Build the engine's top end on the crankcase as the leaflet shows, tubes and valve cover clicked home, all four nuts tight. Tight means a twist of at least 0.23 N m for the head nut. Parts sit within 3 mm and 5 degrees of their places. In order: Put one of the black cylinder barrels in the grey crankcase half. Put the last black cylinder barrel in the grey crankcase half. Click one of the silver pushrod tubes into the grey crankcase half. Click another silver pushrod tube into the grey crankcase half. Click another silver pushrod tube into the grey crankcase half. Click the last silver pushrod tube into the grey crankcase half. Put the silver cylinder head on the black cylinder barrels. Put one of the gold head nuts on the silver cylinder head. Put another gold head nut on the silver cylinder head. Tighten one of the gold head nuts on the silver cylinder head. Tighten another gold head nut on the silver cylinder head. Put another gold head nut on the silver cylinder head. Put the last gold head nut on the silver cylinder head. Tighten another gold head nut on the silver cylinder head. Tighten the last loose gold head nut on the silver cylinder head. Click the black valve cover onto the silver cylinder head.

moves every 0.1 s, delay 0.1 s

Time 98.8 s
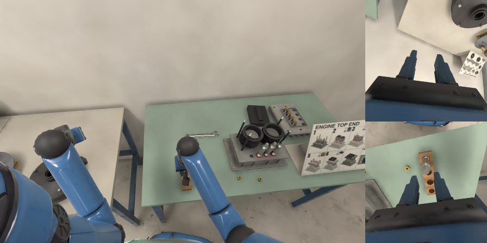C552 R504691326500600500401500489034e542652259 L396642343466574558413499450040e444656261

hold
hold
R501509499
R501518498499501500500
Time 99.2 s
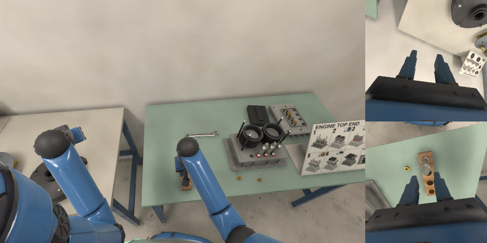C552 R504692326500600500401500489034e542652259 L396642343466574558413499450040e444656261

R501521498
R500519499
R500515499
R500510500
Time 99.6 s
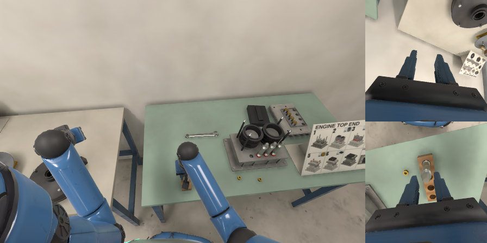C552 R504701325500600499400500490034e543653257 L396642343466574558413499450040e444656261

R500505500
hold
R500500500
R500500500500500500466
hold
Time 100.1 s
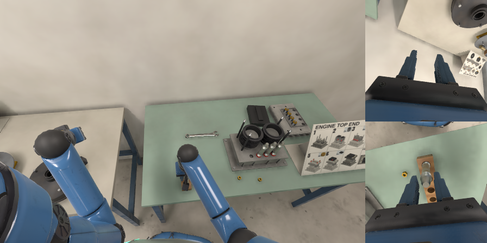C552 R504703325500600500400500490034e543653257 L396642343466574558413499450040e444656261

hold
hold
hold
hold
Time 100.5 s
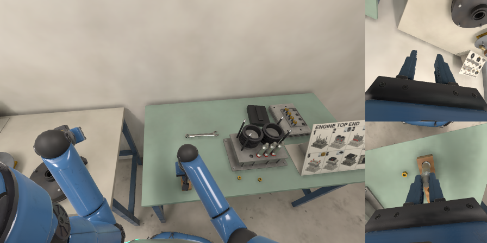C552 R504703325500600500400500490017e543653257 L396642343466574558413499450040e444656261

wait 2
R500495500
R500489500
R500484500
R500481500
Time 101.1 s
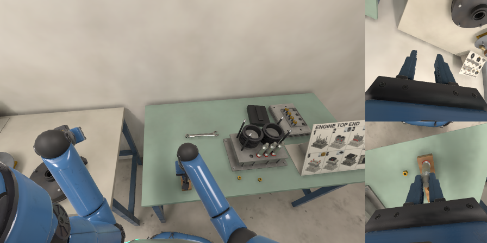C552 R504699325500600500400500490017e543653257 L396642343466574558413499450040e444656261

R500481500
R500484500
R500491500
hold
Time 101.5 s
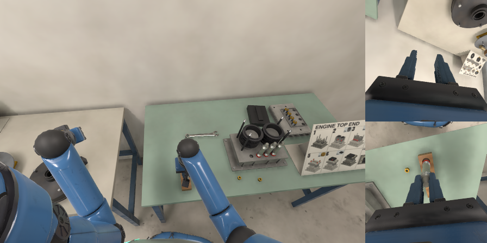C552 R504692325500600500400500490017e542653258 L396642343466574558413499450040e444656261

hold
R512498504
R524495509
R535492513501500500500
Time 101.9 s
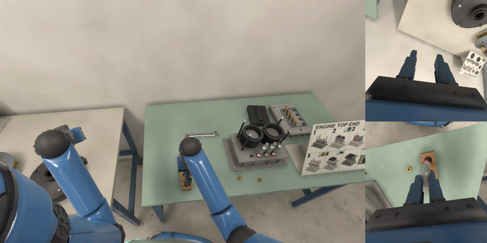C552 R509691327499600499401499490017e544653258 L396642343466574558413499450040e444656261

R543491516
R547490517502500500500
R547489518503500500500
R546489517503500500500
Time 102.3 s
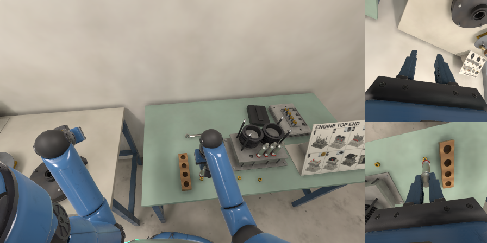C552 R529687334499600502401499490017e548653260 L396642343466574558413499450040e444656261

R546489518504500499500
R547489518
R547489518503500499500
R547490518
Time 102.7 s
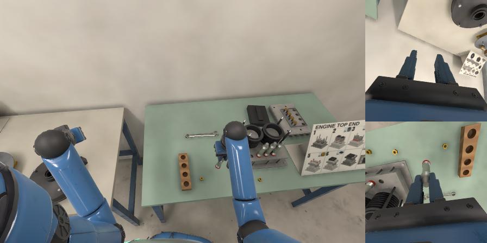C552 R550682342499600507401500490017e553652264 L396642343466574558413499450040e444656261

R547490518502500498500
R547489517
R547488517
R546488517500500498500
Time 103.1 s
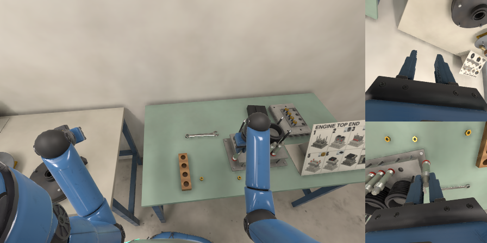C552 R570678350500600509401501490017e560649272 L396642343466574558413499450040e444656261

R546489517499500498500
R543491516498500499500
R538495513497500500500
R523504507496500501500
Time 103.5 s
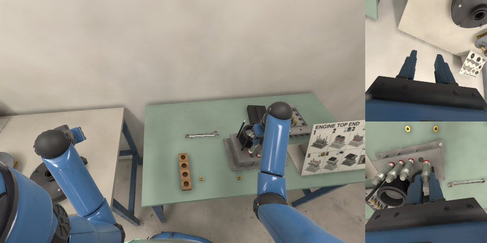C552 R589674357501600505401502489017e568643282 L396642343466574558413499450040e444656261

R507513501496500501500
R499515499497500500500
R498512499
R499507499
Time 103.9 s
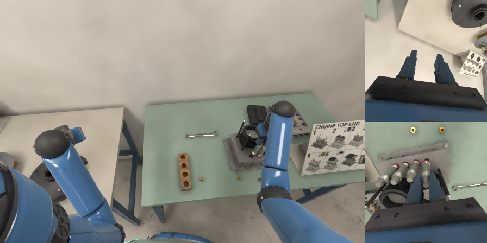C552 R591680357500600501401500489017e569642283 L396642343466574558413499450040e444656261

hold
hold
hold
hold
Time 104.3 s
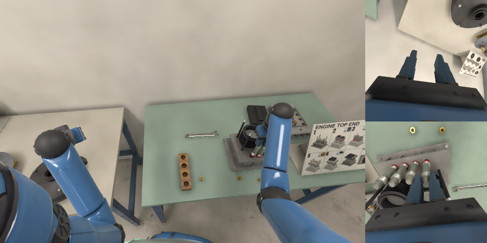C552 R591681357500600501401501489017e568642283 L396642343466574558413499450040e444656261

R499503501499500500500
R499507501
R499508501
R500508500
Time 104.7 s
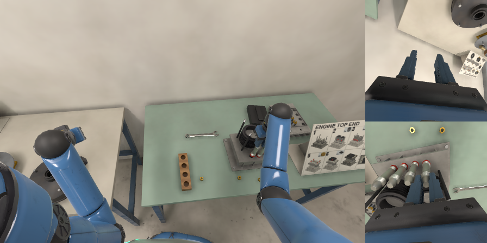C552 R591683358500600500401500489017e569642283 L396642343466574558413499450040e444656261

R500508500
R500508500
R500508499
R500508499
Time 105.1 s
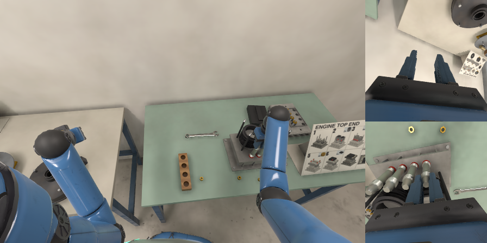C552 R591687358500600500401500489017e568642283 L396642343466574558413499450040e444656262

hold
R500508500
R500508500499500501500
hold
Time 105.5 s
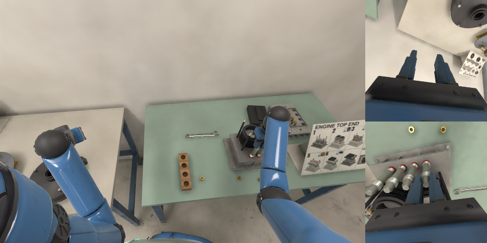C552 R591687358500600500401500489017e569642284 L396642344466574558413499450040e444656262

hold
R499502500
R499498500
R499497500
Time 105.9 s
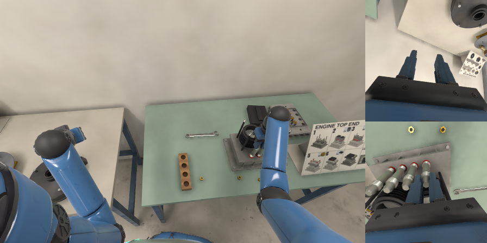C552 R591686357500600500401500489017e568642283 L396642343466574558413499450040e444656261

R499497500500500500500
hold
hold
R499497500500500500515
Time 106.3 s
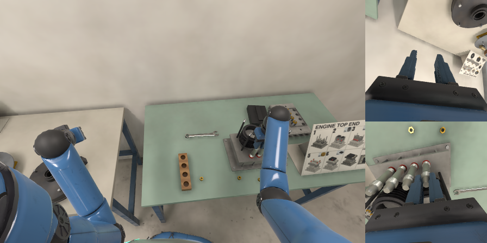C552 R591687357500600499401500489017e568642283 L396642343466574558413499450040e444656261

R499497500500500500511
hold
hold
hold
R500500499
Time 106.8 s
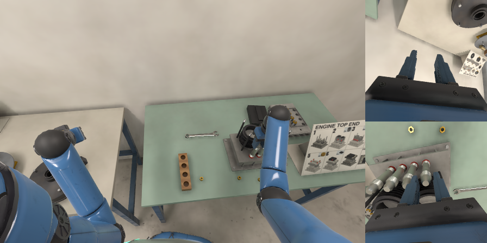C552 R591686358500600500401500489030e568642283 L396642343466574558413499450040e444656261

hold
hold
hold
R501488499 L512499503500504500500
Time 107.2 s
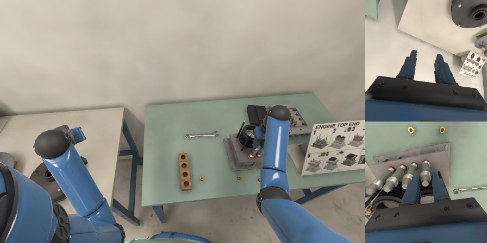C552 R591686357500600499401500489028e568642283 L396642343466574558413499450040e444656261

R502476497501501499512 L526500507499508500500
R509473489504506496500 L538500510499511499500
R518477478507511494500 L546500512499513499500
R524478471510515492500 L550500513499514500500
